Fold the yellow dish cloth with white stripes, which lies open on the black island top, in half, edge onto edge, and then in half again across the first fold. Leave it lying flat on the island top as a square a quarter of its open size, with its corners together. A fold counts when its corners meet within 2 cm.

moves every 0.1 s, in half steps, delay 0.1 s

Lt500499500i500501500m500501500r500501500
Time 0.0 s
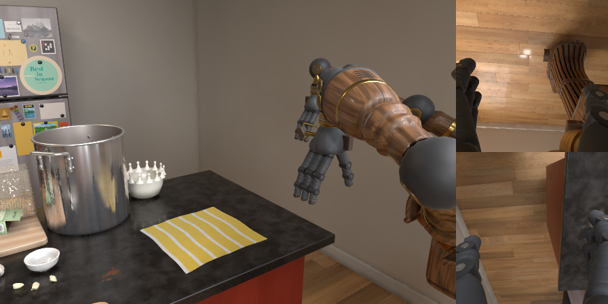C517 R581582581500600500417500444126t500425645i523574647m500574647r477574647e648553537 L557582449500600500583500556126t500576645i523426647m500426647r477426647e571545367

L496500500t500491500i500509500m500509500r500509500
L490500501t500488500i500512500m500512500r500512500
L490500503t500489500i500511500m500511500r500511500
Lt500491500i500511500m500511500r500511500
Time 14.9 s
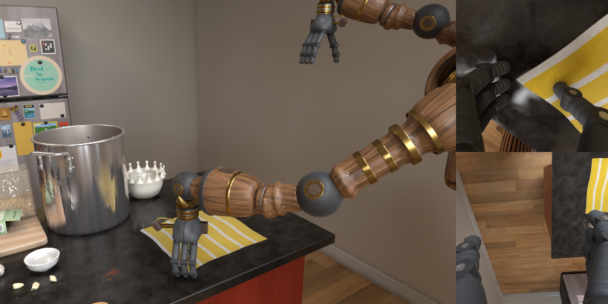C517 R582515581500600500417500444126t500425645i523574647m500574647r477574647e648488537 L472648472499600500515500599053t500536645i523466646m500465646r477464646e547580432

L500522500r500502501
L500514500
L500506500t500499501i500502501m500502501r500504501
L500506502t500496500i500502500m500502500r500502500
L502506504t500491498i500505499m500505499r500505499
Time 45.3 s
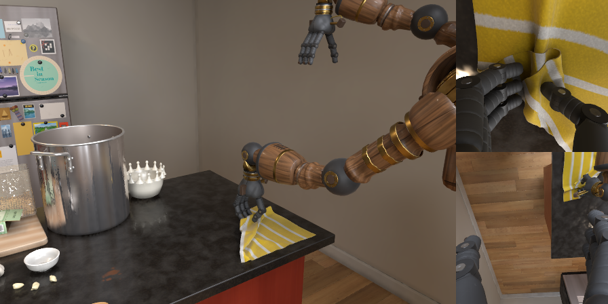C517 R581516581500600500417500444126t500425645i523574647m500574647r477574647e648488537 L519648545498600503572504431021t500520643i523481645m500481645r477481645e574586476

L498500500t500504502i500500501m500499501r500499501
L496500502t500508502i500494501m500493501r500493501
L496500504t500510502i500490501m500490501r500490501
L496502504498500500500t500516501i500483500m500483500r500483500
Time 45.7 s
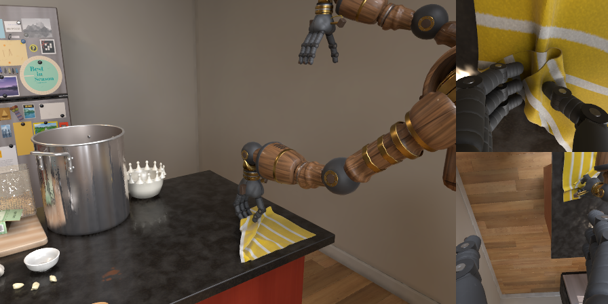C517 R581516581500600500417500444126t500425645i523574647m500574647r477574647e648488537 L518647545498600503572504431028t500524644i523479646m500478646r477478646e573585476

L496502504t500509501i500493500m500493500r500493500
L496502504t500516500i500489500m500489500r500489500
L495502505t500511500i500495500m500496500r500495500
L495502505500500498500t500517500i500490500m500490500r500490500
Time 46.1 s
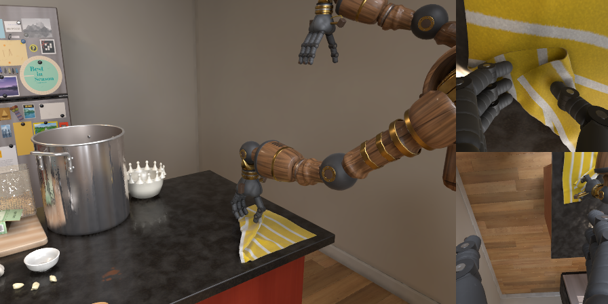C517 R581516581500600500417500444126t500425645i523574647m500574647r477574647e648488537 L517647546498600502572503431053t500536645i523466647m500465647r477465647e572582478

Lt500515500m500493500
Lt500513500i500493500
L500496500t500505500i500498500m500499500r500500499
L500484500t500495500i500503500m500503500r500503500
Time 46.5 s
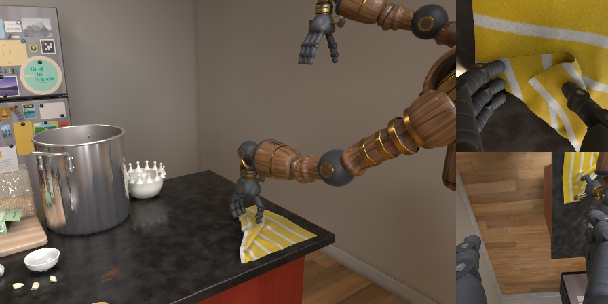C517 R581516581500600500417500444126t500425645i523574647m500574647r477574647e648488537 L517647547499600502572502431073t500550645i523458647m500458647r477458647e571581479

L506472497500492500500t500484500i500508500m500507500r500507500
L517464494498476500500t500476498i500512499m500511499r500510500
L525462491498466498500t500475496i500512498m500512498r500512498
L527462491498464498500t500499500i500501500m500501500r500501500
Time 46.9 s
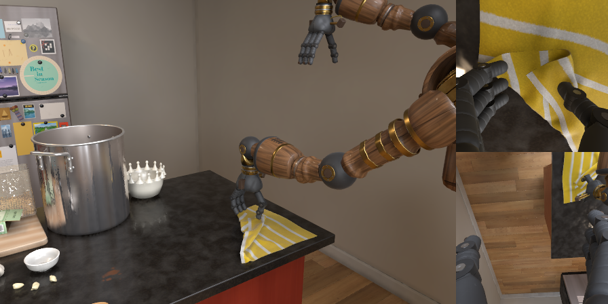C517 R580516581500600500417500444126t500425645i523574647m500574647r477574647e648488537 L519641546499600501580502440050t500534644i523467646m500466646r477466646e573584477

L521470494498472498500i500496501
L510486497i500495501m500495501
hold
hold
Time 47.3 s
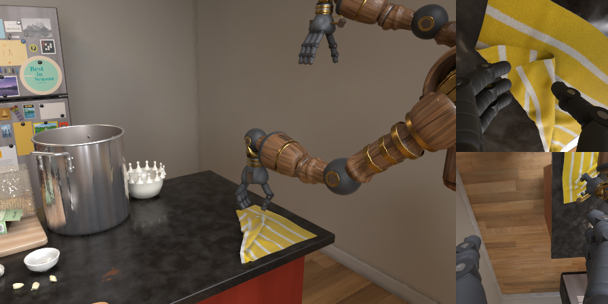C517 R581516581500600500417500444126t500425645i523574647m500574647r477574647e648488537 L522636545500600501588500453052t500535645i523466646m500466646r477466646e574586476

hold
L510506497500492502500t500497500i500504500m500504500r500503500
L519512496502482502500t500496500i500502500m500502500r500502500
L523516497502480502500t500497500i500503500m500503500r500503500
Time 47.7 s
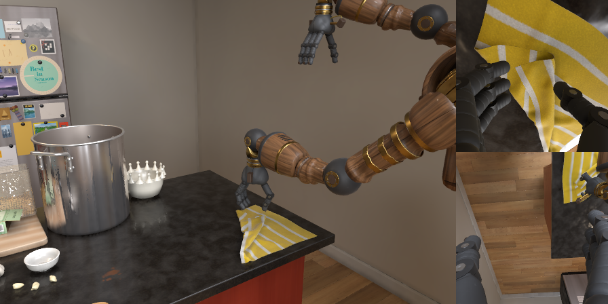C517 R580516581500600500417500444126t500425645i523574647m500574647r477574647e648488537 L524637545499600501590501457051t500535645i523467646m500467646r477467646e576588476

L521516496500480504500t500495500i500505500m500505500r500505500
L521516496500480504500t500495500
L519516496502482504500i500505500m500505500r500505500
L512524497500490502500t500495500i500505500m500505500r500505500
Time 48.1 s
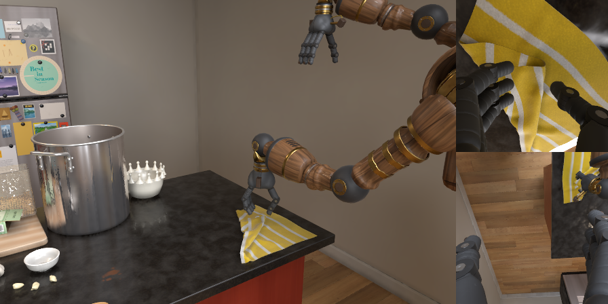C517 R581516581500600500417500444126t500425645i523574647m500574647r477574647e648488537 L528641544497600501596503472042t500531645i523471647m500471646r477471646e581592474

L504528498t500495500i500505500m500505500r500505500
L500520500t500497500i500501500m500501500r500501500
L500512498t500490498i500505499m500505499r500505499
L500508500t500497500i500502500m500501500r500501500
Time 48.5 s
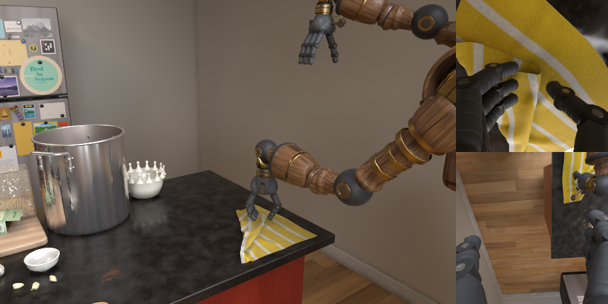C517 R581516581500600500417500444126t500425645i523574647m500574647r477574647e648488537 L529646544496600500597504474033t500526645i523475646m500475646r477475646e581593474

L500506500t500492498i500505499m500505499r500505499
Lt500503501i500499501m500499501r500499501
L502500498
hold
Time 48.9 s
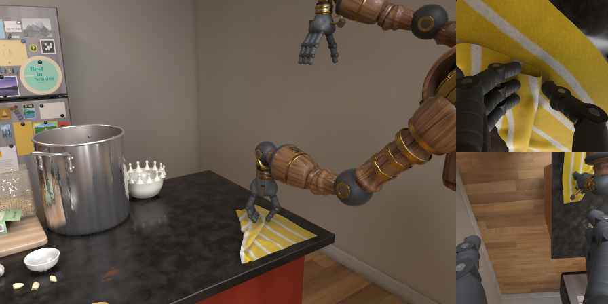C517 R581516581500600500417500444126t500425645i523574647m500574647r477574647e648488537 L529647544496600501597504474026t500522644i523478646m500478646r477478646e581593474

Li500499500m500499500r500499500
Lt500499500i500501500m500501500r500501500
L498500500t500495499i500503499m500503499r500503499
L494500501t500490497i500506498m500506498r500506498
L494500501502500502500t500485495i500508498m500508498r500508498
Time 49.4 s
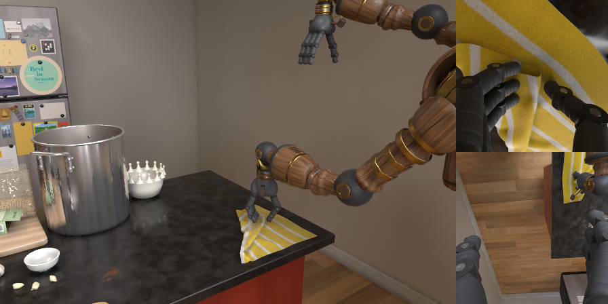C517 R581516581500600500417500444126t500425645i523574647m500574647r477574647e648488537 L529647544496600501597504474026t500522644i523479646m500479646r477478646e581592474

L494500501t500486495i500508498m500508498r500508498
Li500506499m500506499r500506499
L496498502500500502500t500493498i500505499m500505499r500505499
L494498501i500504499m500504499r500504499
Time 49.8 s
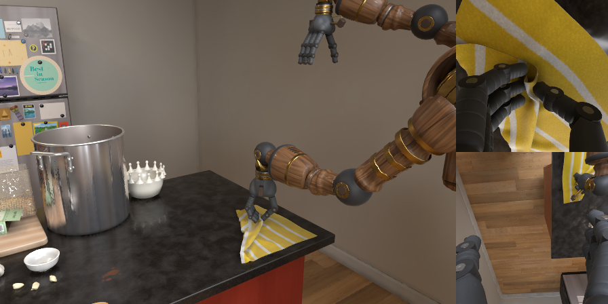C517 R581516581500600500417500444126t500425645i523574647m500574647r477574647e648488537 L528647544495600501596505474004t500508640i523487644m500487644r477487644e581592474

L494498501t500496500i500504500m500504500r500504500
hold
Lt500496499i500503500m500504499r500503500
Lt500496499i500503500m500505499r500503500
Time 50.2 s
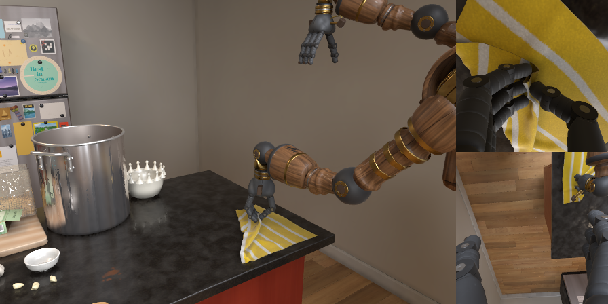C517 R581516581500600500417500444126t500425645i523574647m500574647r477574647e648488537 L526647544495600501596506474000t500506640i523492644m500488645r477492644e580592474

Lt500498500i500502500r500501500
Lt500497499r500501500
L498500500t500494498i500502500m500507499r500502500
L496500502m500507498
L494498501t500493498i500503500r500503500
L494496499500498500500t500492497m500508497
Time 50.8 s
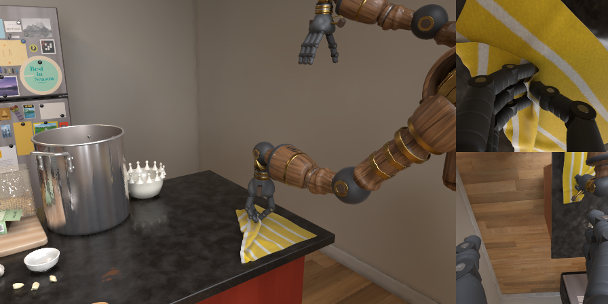C517 R581516581500600500417500444126t500425645i523574647m500574647r477574647e648488537 L526647545495600501596506474000t500506641i523495644m500489646r477494644e580591474

L492484499502492502500i500502499m500509497r500503499
L490470499501484506500t500492496i500502499m500510497
L482460498499482508500t500492496
L476456499501482508500
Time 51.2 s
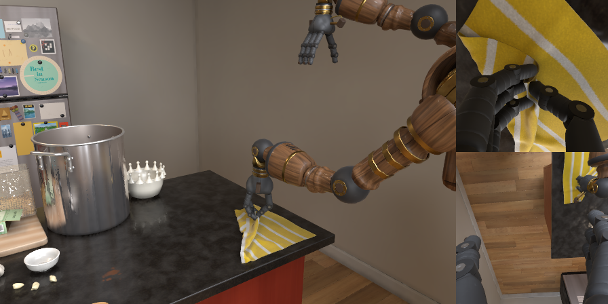C517 R580516581500600500417500444126t500425645i523574647m500574647r477574647e648488537 L524643544492600501598508482000t500505642i523497643m500488646r477497643e579591475

L464458500503482510500i500501500r500501500
L455462503505482511500
L449468502507482513500
L448474500507482513500t500492496
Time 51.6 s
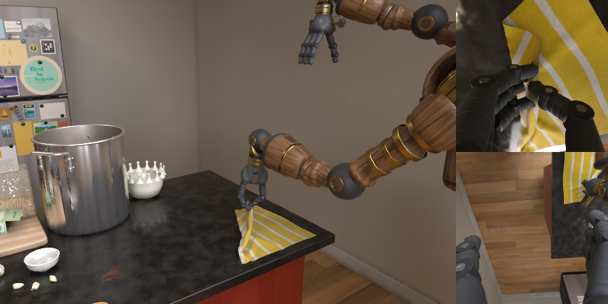C517 R581516581500600500417500444126t500425645i523574647m500574647r477574647e648488537 L515634545484599502599516496000t500505642i523498643m500488647r477497643e575588475

L446482500504482515500m500511496r500501500
L444490499502482514500i500501500
L442498497504482517500
L444506495506482517500
